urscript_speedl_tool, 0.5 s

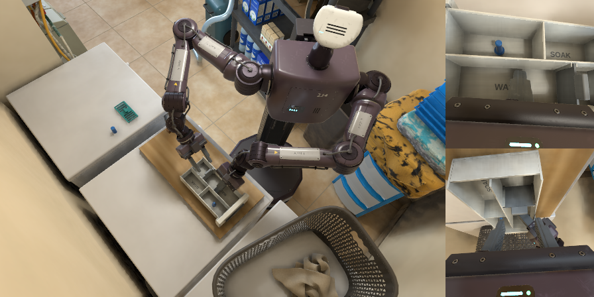R -44 1024 434, 48 71 -52, 73 1 69, 50. L 14 1108 356, -52 80 -32, -64 -11 76, 0. Base. Camera 1149, 3 90 44, 100 -3 0

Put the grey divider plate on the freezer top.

speedl(in_tool([0.004, 0.000, 0.012, 0.00, 0.00, 0.00]), a=5) # right
rq_move(153) # right
speedl(in_tool([0.000, 0.000, 0.000, 0.00, 0.00, 0.00]), a=5) # left
rq_move(255) # left
set_base([0.000, 0.000, 0.000])
